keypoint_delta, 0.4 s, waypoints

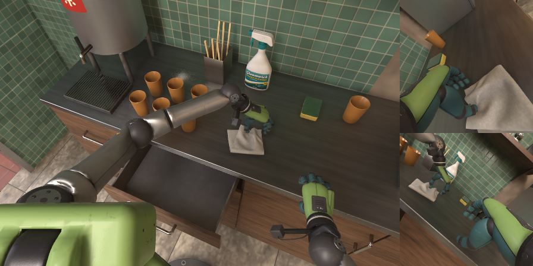R 250 747 286, 9 89 44, 17 -45 88, 49, tips 15 15 125, 22 79 125, 4 79 126, -13 79 122, -28 82 109. L 168 853 585, 3 100 0, -100 3 6, 53, tips 15 -10 124, 21 -78 125, 4 -78 125, -13 -79 122, -27 -81 110. Camera 1771, -5 82 56, 100 7 0

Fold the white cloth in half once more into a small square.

R500500501501498503499502495t500500500i500500500m500500500r500500500l500499500 L497502501506500498497500499t500498501i500499500m500499500r500499500l500499500
